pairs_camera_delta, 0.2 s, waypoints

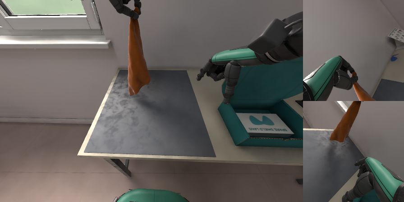R 183 -41 322, 1 68 73, -38 -68 63, 69, tips 15 -9 124, 15 104 124, 6 44 74, -10 40 67, -21 39 60. L -45 -253 305, 44 16 88, -50 86 10, 0, tips 17 -41 123, 17 -54 124, 7 -45 63, -10 -43 56, -22 -42 51. Base. Head 3 34. Camera 395, -1 -67 -74

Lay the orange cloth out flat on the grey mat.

R: position x=-3 y=-1 z=+3 rotation rx=-0.8 ry=-1.1 rz=+0.3 grip=-16 thumb thumb_x=+0 thumb_y=+13 thumb_z=+1 index index_x=+0 index_y=-13 index_z=+1 middle middle_x=+0 middle_y=+0 middle_z=+0 ring ring_x=+0 ring_y=+0 ring_z=+0 little little_x=+0 little_y=+0 little_z=+0 | L: position x=-1 y=+1 z=-2 rotation rx=+0.0 ry=+1.2 rz=+1.7 thumb thumb_x=+3 thumb_y=-30 thumb_z=-16 index index_x=+6 index_y=+28 index_z=-16 middle middle_x=+0 middle_y=+0 middle_z=+0 ring ring_x=+1 ring_y=+0 ring_z=+0 little little_x=+1 little_y=+0 little_z=+0 | base forward=+0 left=+0 turn_left=+0.0 | head pan=+0.1 tilt=+0.0
